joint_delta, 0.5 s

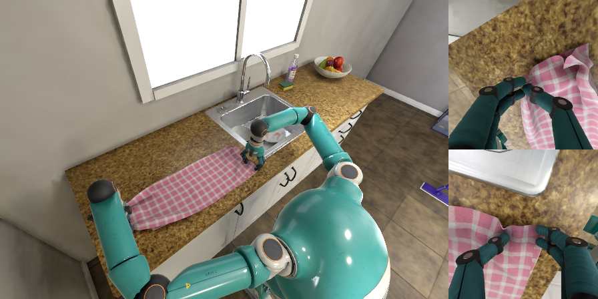R joints 122 56 -68 112 105 -97 -113, 430 -68 928, -2 0 -100, -94 -33 2, 42, tips 0 -31 145, 12 28 147, -12 29 147. L joints 121 103 -81 82 -76 102 -20, 477 522 973, -3 1 -100, 89 -46 -3, 0, tips 0 7 145, 12 -4 146, -12 -3 146. Torso joints 356. Camera 60 464 1722, 49 -45 -74, -64 -77 5

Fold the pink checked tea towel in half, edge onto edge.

R510499508490512488496482t500515498i500488498m500489498 L500500500500500500500501t500473483i500522487m500521487
